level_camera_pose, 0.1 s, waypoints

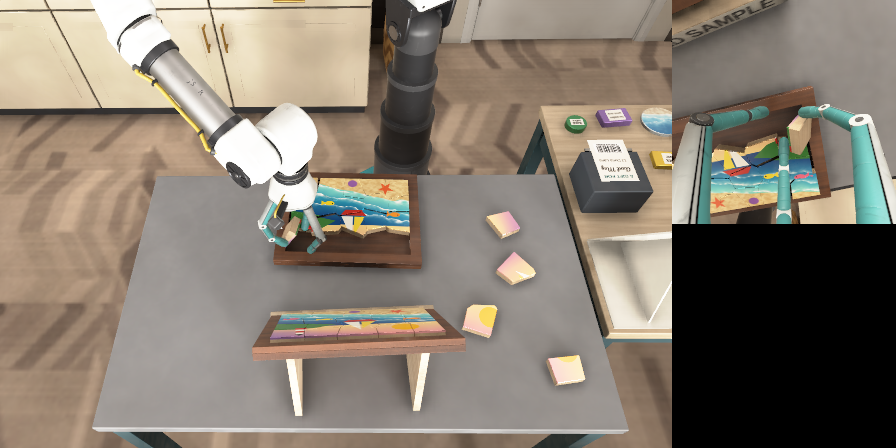R -87 866 552, 0 100 0, -69 0 72, 47, tips 0 -31 200, 25 15 199, -26 15 199. Base. Camera 1734, -1 83 56, 100 2 0
R478717388500600500431500572047t500500500i500500500m500500500 B500500500

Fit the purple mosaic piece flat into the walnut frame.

R477716387500600500441500581048t500499500i498502500
